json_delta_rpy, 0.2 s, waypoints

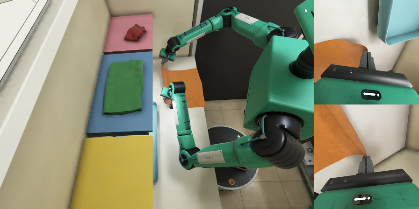R 687 -320 110, 41 0 -91, 89 21 40, 2. L 562 -25 105, 41 -11 -91, 91 12 39, 2. Base. Camera 338 503 1027, 24 -44 -86, -93 -36 -8

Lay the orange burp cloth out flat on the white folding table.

{"right": {"position": {"x": 10.2, "y": -5.3, "z": -7.8}, "rotation": {"roll": -1.0, "pitch": 1.9, "yaw": 0.0}, "grip": 0.00}, "left": {"position": {"x": 14.1, "y": -4.2, "z": -7.0}, "rotation": {"roll": 0.7, "pitch": 2.4, "yaw": 2.0}, "grip": 0.00}}
